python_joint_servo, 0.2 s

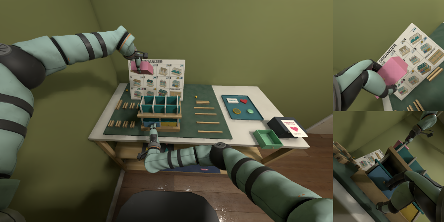R joints 57 4 -94 76 112 109 -107, 481 91 849, 75 0 -67, 67 5 74, 43, tips 13 11 104, 18 67 106, 3 67 105. L joints 104 48 -92 67 -119 64 -148, 687 170 1123, 9 1 -100, -100 0 -9, 10, tips 13 -27 104, 18 -49 105, 4 -51 104. Torso joints 286. Base. Camera 120 4 1414, 68 3 -73, 4 -100 0
right.servo_j([0.993, 0.069, -1.636, 1.331, 1.956, 1.901, -1.863])
right.gripper.move(0.043)
right.move_thumb(0.013, 0.011, 0.104)
right.move_index(0.018, 0.067, 0.106)
right.move_middle(0.003, 0.067, 0.105)
left.servo_j([1.817, 0.831, -1.601, 1.167, -2.069, 1.112, -2.580])
left.gripper.move(0.010)
left.move_thumb(0.013, -0.027, 0.104)
left.move_index(0.018, -0.049, 0.105)
left.move_middle(0.004, -0.051, 0.104)
torso.move(0.286)
base.move(0.000, 0.000, 0.000)

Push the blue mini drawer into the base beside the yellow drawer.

right.servo_j([0.996, 0.070, -1.630, 1.322, 1.966, 1.884, -1.854])
right.move_thumb(0.013, 0.012, 0.104)
left.gripper.move(0.000)
left.move_thumb(0.014, -0.037, 0.101)
left.move_index(0.017, -0.046, 0.104)
left.move_middle(0.004, -0.050, 0.104)
